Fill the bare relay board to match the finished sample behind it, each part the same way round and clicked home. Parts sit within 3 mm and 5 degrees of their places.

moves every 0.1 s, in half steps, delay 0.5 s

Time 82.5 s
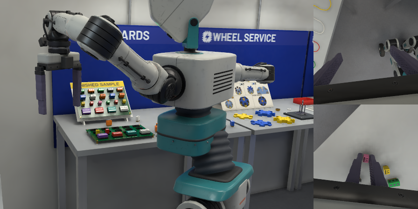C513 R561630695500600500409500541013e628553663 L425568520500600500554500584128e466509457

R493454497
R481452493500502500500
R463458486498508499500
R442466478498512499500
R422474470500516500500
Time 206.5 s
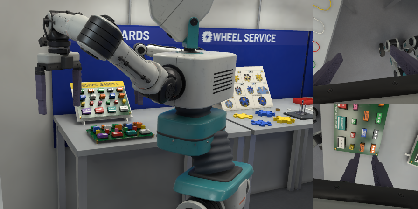C513 R480598681500600500458500591033e553540693 L425568520500600500554500584128e466509457

hold
hold
hold
hold
hold
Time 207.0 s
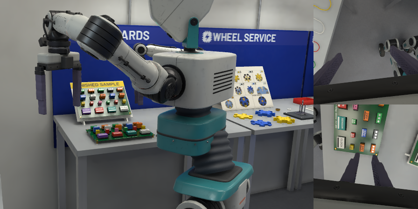C513 R480598681500600500458500591033e553540693 L425568520500600500554500584128e466509457

done
